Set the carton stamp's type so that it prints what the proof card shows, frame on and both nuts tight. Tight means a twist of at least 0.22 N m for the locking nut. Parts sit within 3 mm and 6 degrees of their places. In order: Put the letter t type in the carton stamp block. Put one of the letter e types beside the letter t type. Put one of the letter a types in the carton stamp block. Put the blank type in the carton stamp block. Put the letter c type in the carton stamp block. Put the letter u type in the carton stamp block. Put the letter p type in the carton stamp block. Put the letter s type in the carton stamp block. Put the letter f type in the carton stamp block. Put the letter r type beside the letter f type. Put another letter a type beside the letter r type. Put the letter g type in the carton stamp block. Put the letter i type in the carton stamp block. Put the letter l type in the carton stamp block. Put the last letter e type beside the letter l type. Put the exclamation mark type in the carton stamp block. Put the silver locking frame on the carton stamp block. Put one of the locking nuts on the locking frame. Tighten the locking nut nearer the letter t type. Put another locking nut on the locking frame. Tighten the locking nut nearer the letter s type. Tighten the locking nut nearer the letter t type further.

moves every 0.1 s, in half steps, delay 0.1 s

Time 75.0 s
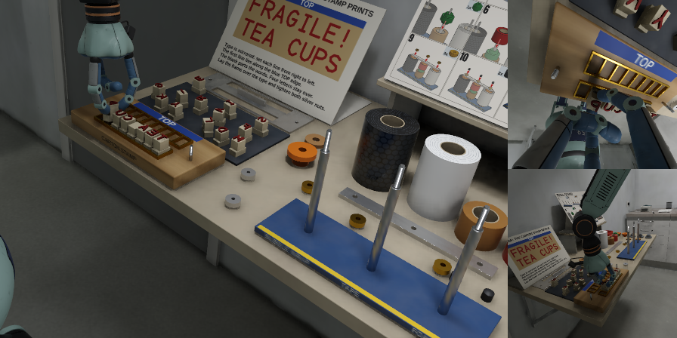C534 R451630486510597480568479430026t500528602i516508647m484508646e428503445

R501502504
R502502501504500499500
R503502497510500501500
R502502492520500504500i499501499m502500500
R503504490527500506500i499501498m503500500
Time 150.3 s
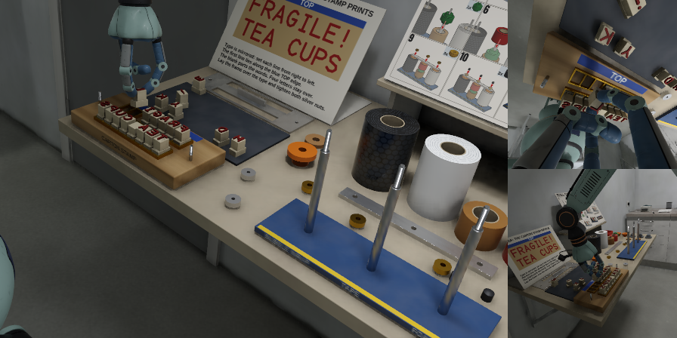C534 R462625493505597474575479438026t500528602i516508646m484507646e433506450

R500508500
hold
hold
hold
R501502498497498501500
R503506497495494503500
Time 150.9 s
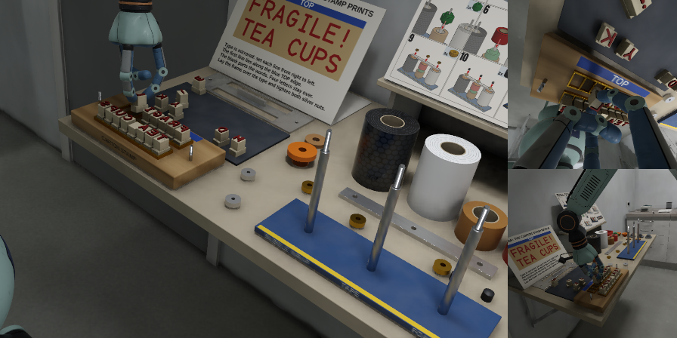C534 R462627493505597475575479438026t500528602i516508646m484507646e433507451

R505508497495492503500
R505508497497494501500
R503508497
R501506498
R500504500
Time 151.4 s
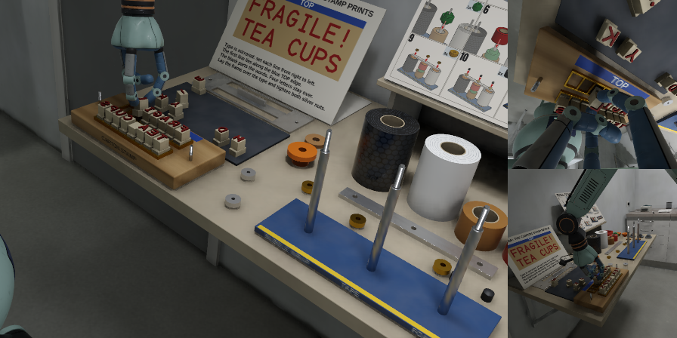C534 R463629492505596472579479442026t500528602i516508646m484507646e434509452

R499504502
R497504503
R497502503
R499500504
R501500504
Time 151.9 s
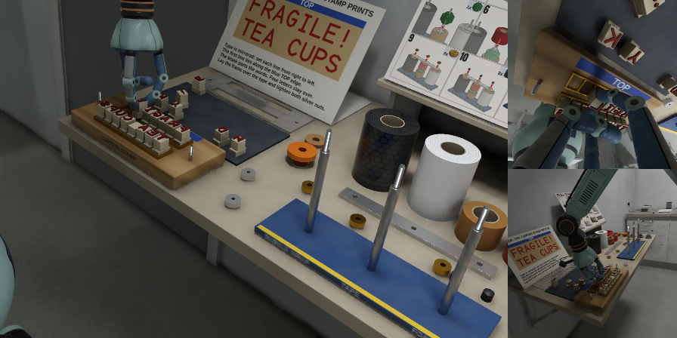C534 R463630492505596472579479442026t500528602i516508646m484507646e434509453

R503500505
R502500501502500501500
R503502497508500502500
R504502495515500507500
R505502491520500510500
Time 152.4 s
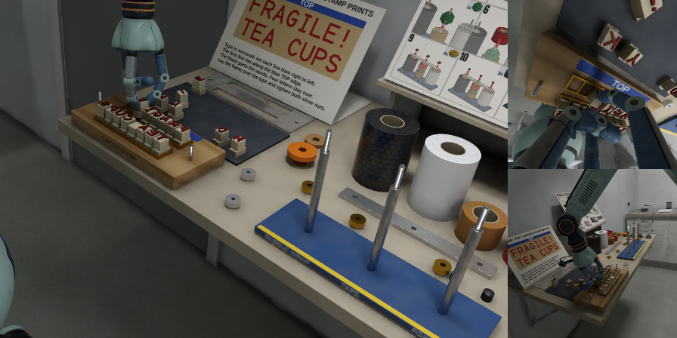C534 R463630493504597474579481441026t500528602i516508646m484507646e435509452

R505502489521502515500
R507502490517502518500
R506502494512500514500
R503500499506500506500
hold
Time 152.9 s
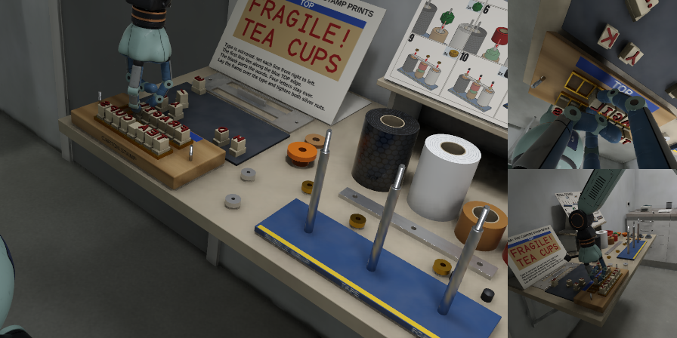C534 R464631491492599490579500439026t500528602i516508646m484507646e437506446

R500500500
Ri501501500m498501500
Ri507504498m493504499
Ri507504499
Ri507504498m494504498
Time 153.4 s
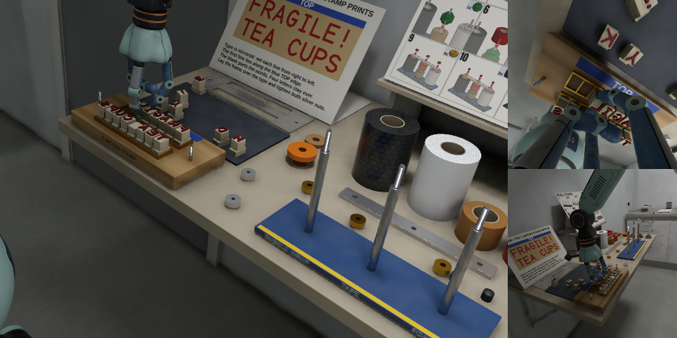C534 R464631491491599491579501439029t500528602i517509646m482508646e437506446

Ri505503501m496503500
Ri502502502m499502501
Ri500501502
Rm501501501
hold
hold
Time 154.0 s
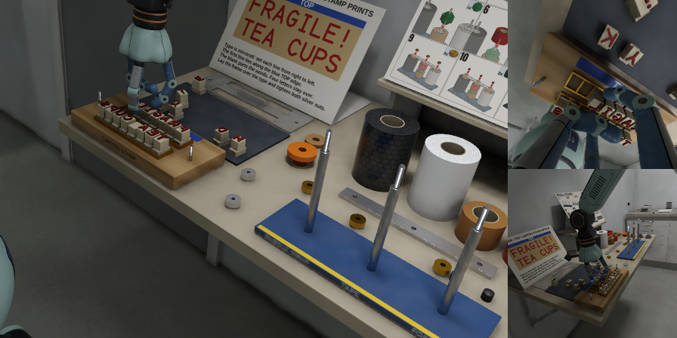C534 R464631491491599491579501439039t500528602i524514646m477513646e437506446

hold
hold
R500494500
R500486500
R500480500
R501476503500498500500
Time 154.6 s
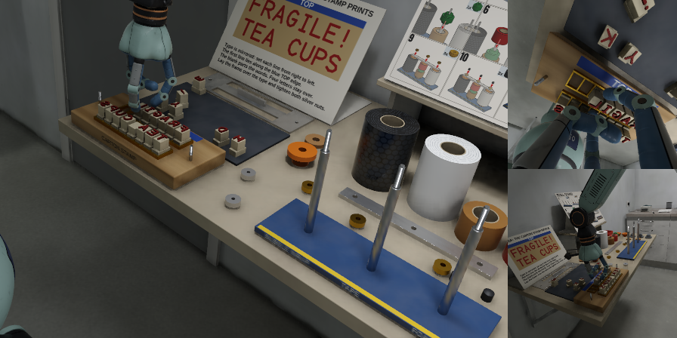C534 R464629491491599491579501439039t500528602i523514646m477513646e437505445

R505482512502488501500
R513490525504476501500
R525496548506452502500
R535500569508430502500
R543502584510416501500
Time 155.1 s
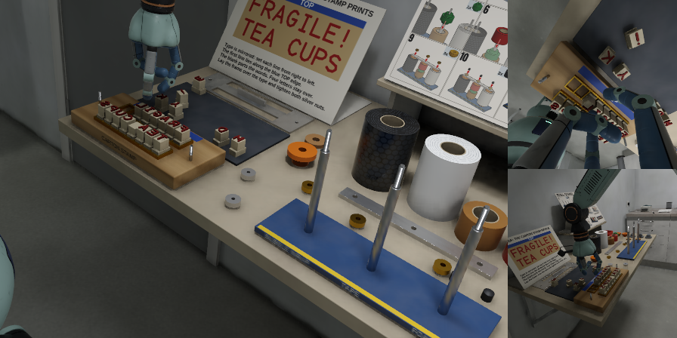C534 R468625499493599492593504463039t500528602i523514646m477513646e437506446

R547504592513408500500
R548510594513404500500
R549516593511404499500
R546522588509410497500
R540524579508420496500
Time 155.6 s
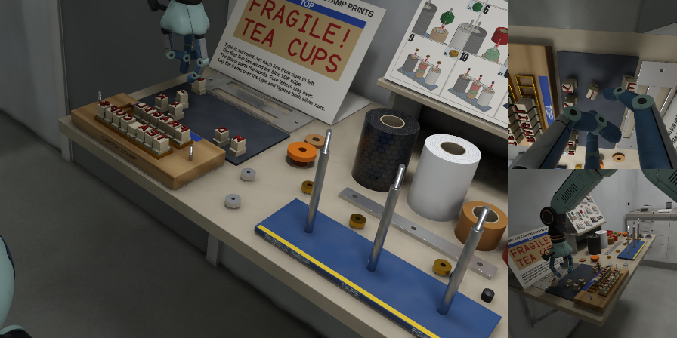C534 R481628523497600496588505547038t500528602i523514646m477513646e444520460

R528522557508442496500
R517516534505464497500
R508508515503482499500
R503502505
hold
